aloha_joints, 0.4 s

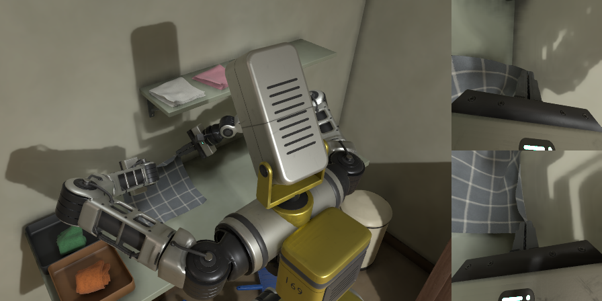R joints 98 40 -116 89 94 -14 115, 607 -90 113, 57 60 -56, 64 11 76, 2. L joints 105 27 -124 97 38 -56 2, 617 134 111, 81 5 -59, 59 -14 79, 2. Torso joints 323. Base. Camera -303 468 917, 61 -52 -60, -65 -76 0
[1.835, 0.476, -2.169, 1.698, 0.661, -0.972, 0.035, 0.02, 1.706, 0.692, -2.021, 1.557, 1.645, -0.237, 2.011, 0.02, 0.323, 0.000, 0.000, 0.000]

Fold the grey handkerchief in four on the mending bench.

[1.826, 0.475, -2.170, 1.686, 0.639, -0.959, 0.037, 0.00, 1.692, 0.685, -2.007, 1.538, 1.665, -0.242, 1.981, 0.05, 0.323, 0.000, 0.000, 0.000]
